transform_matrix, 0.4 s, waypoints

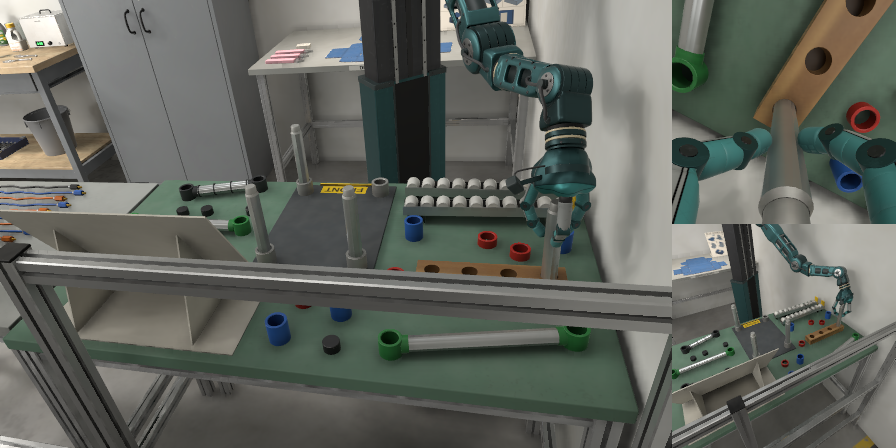R 647 -138 132, 0 0 -100, -83 56 0, 23, tips 0 -19 151, 18 10 152, -16 9 152. Base. Camera 1191 -718 664, -79 28 -54, 39 91 -11
matrix: -0.562 -0.827 0.002 0.647 -0.827 0.562 0.000 -0.138 -0.001 -0.001 -1.000 0.132; gripper: 0.023; thumb: 0.000 -0.019 0.151; index: 0.018 0.010 0.152; middle: -0.016 0.009 0.152
base: 0.000 0.000 0.000

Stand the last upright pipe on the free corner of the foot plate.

matrix: -0.562 -0.827 0.002 0.647 -0.827 0.562 0.000 -0.137 -0.002 -0.002 -1.000 0.146; gripper: 0.007; thumb: 0.000 -0.004 0.144; index: -0.001 -0.001 0.140; middle: 0.003 -0.002 0.140
